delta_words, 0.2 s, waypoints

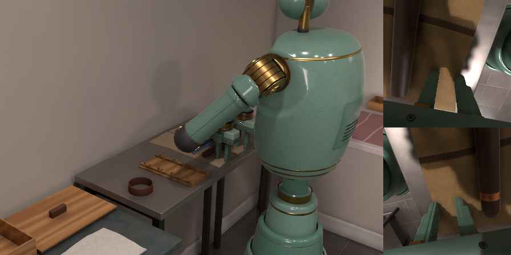R 231 855 1819, 0 100 1, -80 -1 60, 26. L 146 855 1706, 0 100 0, 79 0 -61, 26. Base. Camera 1728, 1 40 92, 100 -3 0

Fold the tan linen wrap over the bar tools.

R left 1 down 3 away 2 cw 1 close 3 L left 2 down 4 away 1 tipaway 0 close 4 B500500500
